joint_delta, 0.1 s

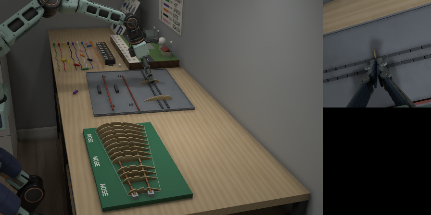R joints -43 59 -43 63 37 51 6, 717 233 889, 34 -1 -94, -5 -100 -1, 2. Torso joints 305. Base. Camera 250 -1455 1537, 27 87 -42, 96 -28 3

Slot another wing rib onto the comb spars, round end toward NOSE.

R500495498498497505501498
